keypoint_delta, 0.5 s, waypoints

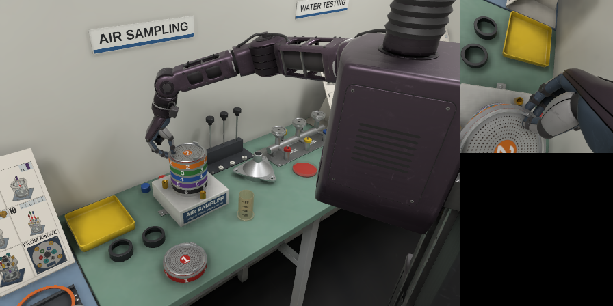R -166 527 817, 41 91 5, -90 41 -11, 7, tips 13 27 104, 20 47 105, 5 47 105, -9 36 47, -18 35 43. Base. Camera 1487, 1 54 84, 100 -1 0

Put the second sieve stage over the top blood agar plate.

R500482500515493502485507499t500493500i500510500m500510500r500499503l500499503 B500500500
